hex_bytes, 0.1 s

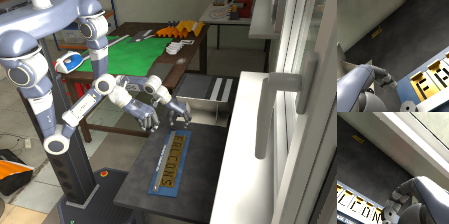R -123 655 838, 12 99 -3, 95 -12 -27, 21, tips 16 27 124, 24 63 125, 7 63 125, -10 43 56, -22 42 51. L -8 810 1048, 0 100 1, -98 0 20, 52, tips 15 -13 124, 24 -80 125, 6 -80 126, -10 -40 66, -21 -40 59. Base. Camera 1579, -4 57 82, 100 7 0

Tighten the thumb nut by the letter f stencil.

800800800800800800EFE80080080080080080080080080080080080080080080080080080080080080075B800800800800800800800800800800800800800800800800800800
